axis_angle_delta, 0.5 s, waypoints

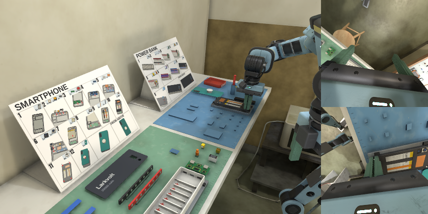R 316 -267 861, 0 0 -100, 94 -35 0, 3. L 290 389 1041, 0 0 -100, -25 97 0, 110. Base. Camera 530 855 1418, 15 -87 -46, -98 -17 0

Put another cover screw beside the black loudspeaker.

right position: 0.0 0.0 -0.2; rotation: 0.39 0.90 0.19 0.1; gripper: 0.0
left position: 0.0 0.0 0.0
base: 0.0 0.0 0.0
